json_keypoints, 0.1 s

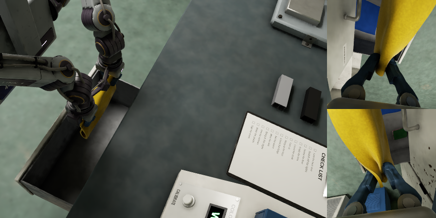R 304 -75 495, -1 0 -100, 100 -1 -1, 6. L 304 84 494, 0 0 -100, -100 0 0, 6. Base. Camera 555 -378 1303, -6 48 -87, 91 39 15
{"right": {"points": [305.2, -75.1, 615.0, 291.7, -75.0, 495.1, 317.2, -75.2, 495.0]}, "left": {"points": [304.7, 83.7, 614.5, 291.4, 83.8, 494.5, 317.6, 83.7, 494.5]}, "base": [0.0, 0.0, 0.000]}

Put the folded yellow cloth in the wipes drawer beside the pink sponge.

{"right": {"points": [305.2, -75.1, 606.0, 292.4, -75.0, 486.1, 316.5, -75.1, 486.0]}, "left": {"points": [304.8, 83.7, 605.5, 292.2, 83.8, 485.5, 316.8, 83.7, 485.5]}, "base": [0.1, 0.1, 0.000]}
